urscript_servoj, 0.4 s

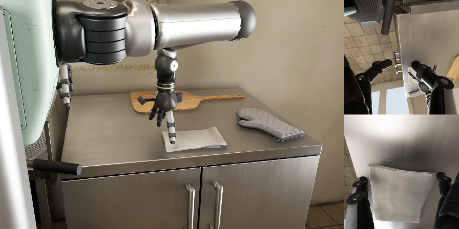R joints 102 75 -118 109 -74 -2 116, 426 -445 47, -1 0 -100, 99 12 -1, 126, tips 0 -76 145, 23 103 129, 0 74 147, -23 103 129. L joints 119 -5 -86 122 -70 11 32, 290 -145 248, 12 -21 -97, 98 -16 16, 36, tips 0 28 145, 23 -102 130, 0 -26 147, -23 -103 129. Torso joints 786. Camera -601 -224 521, 91 -21 -37, -22 -97 2
servoj([1.7821, 1.3165, -2.0620, 1.8992, -1.2875, -0.0383, 2.0179]) # right
rq_move(0) # right
set_thumb([0.000, -0.076, 0.145]) # right
set_index([0.023, 0.103, 0.129]) # right
set_middle([0.000, 0.074, 0.147]) # right
set_ring([-0.023, 0.103, 0.129]) # right
servoj([2.0759, -0.0852, -1.5019, 2.1260, -1.2293, 0.1964, 0.5670]) # left
rq_move(182) # left
set_thumb([0.000, 0.028, 0.145]) # left
set_index([0.023, -0.102, 0.130]) # left
set_middle([0.000, -0.026, 0.147]) # left
set_ring([-0.023, -0.103, 0.129]) # left
set_torso([0.786])

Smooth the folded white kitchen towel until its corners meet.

servoj([1.7572, 1.2990, -2.0361, 1.8581, -1.2876, -0.0323, 2.2368]) # right
servoj([2.0766, -0.0849, -1.5010, 2.1254, -1.2297, 0.1972, 0.5668]) # left
set_index([0.023, -0.103, 0.129]) # left
set_middle([0.000, -0.026, 0.146]) # left
